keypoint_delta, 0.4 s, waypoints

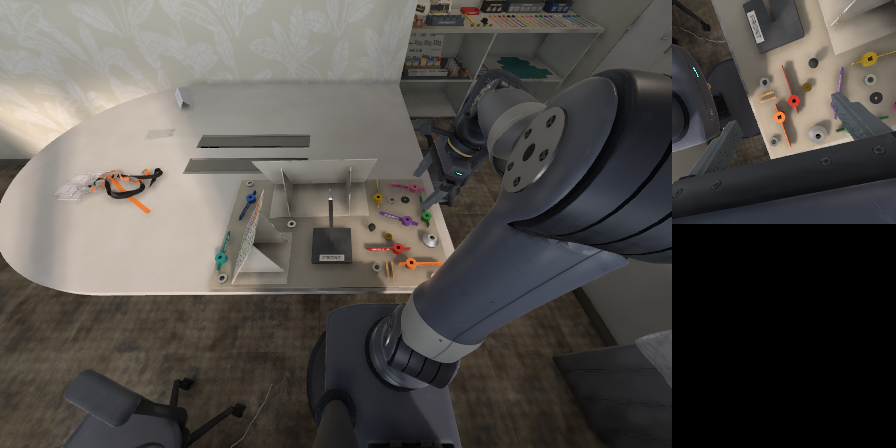R 223 428 400, -31 95 0, 4 2 100, 104. Base. Head 0 56. Camera 778, 0 83 56, 100 0 0

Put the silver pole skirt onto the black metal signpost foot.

R562556493427477540475473524 B500500500
